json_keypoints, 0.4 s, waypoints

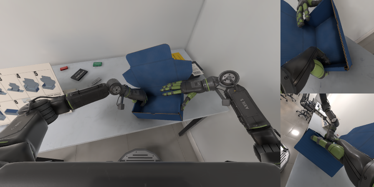R 399 -201 931, 4 30 -95, 10 95 31, 68, tips 97 61 80, 26 138 104, 4 150 105, -17 140 103, -37 117 92. L 420 -7 832, 0 -13 -99, -16 98 -13, 9, tips 4 -26 123, 21 -46 122, 7 -53 125, -13 -61 123, -28 -74 109. Base. Head 0 55. Camera 95 -2 1418, 57 0 -82, 0 -100 0
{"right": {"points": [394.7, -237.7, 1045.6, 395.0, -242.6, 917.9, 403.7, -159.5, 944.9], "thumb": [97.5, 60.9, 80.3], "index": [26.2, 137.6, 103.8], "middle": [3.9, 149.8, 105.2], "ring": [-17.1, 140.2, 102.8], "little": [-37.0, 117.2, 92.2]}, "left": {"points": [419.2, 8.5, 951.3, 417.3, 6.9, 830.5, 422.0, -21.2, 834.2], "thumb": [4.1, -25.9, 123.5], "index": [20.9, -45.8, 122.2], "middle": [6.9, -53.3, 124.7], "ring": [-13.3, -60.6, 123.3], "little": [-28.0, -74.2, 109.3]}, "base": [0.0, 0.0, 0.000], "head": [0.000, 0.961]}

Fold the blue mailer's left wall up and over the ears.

{"right": {"points": [394.8, -230.6, 1044.9, 399.4, -202.6, 927.9, 402.2, -183.8, 934.2], "thumb": [53.1, 77.1, 89.0], "index": [17.2, 81.0, 126.9], "middle": [3.9, 76.3, 115.6], "ring": [-14.5, 87.7, 115.2], "little": [-35.2, 90.7, 100.4]}, "left": {"points": [415.2, -4.4, 951.5, 414.7, -3.9, 831.1, 418.5, -23.8, 832.7], "thumb": [16.4, -52.8, 118.5], "index": [20.9, -44.6, 121.6], "middle": [5.2, -42.4, 119.7], "ring": [-12.1, -46.6, 118.3], "little": [-27.5, -74.9, 109.3]}, "base": [-0.1, -0.1, 0.000]}
